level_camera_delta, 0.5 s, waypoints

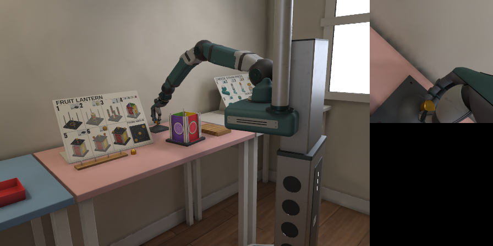R -187 386 1644, 0 100 0, -65 0 76, 18, tips 15 30 124, 22 62 125, 5 63 125. Base. Camera 437, -1 24 97, 100 4 0

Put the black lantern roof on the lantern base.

R506326486500499500485t501516495i499490496m500494498 B500500500
